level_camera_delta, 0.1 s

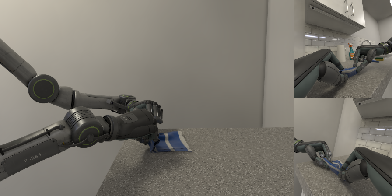R -11 274 727, 29 76 59, 81 -52 27, 0, tips 17 45 149, 20 62 150, 8 54 74, -12 51 66, -26 50 60. L -4 277 807, 14 57 -81, -68 65 34, 0, tips 18 -45 149, 20 -62 150, 7 -53 75, -12 -51 67, -26 -49 61. Camera 309, -1 20 98, 100 5 0

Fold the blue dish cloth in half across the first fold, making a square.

Rt501497498i499508499m500498509r500497507l501497507 L500500500500500500501t500503498i499492499m500502508r500502508l501502506
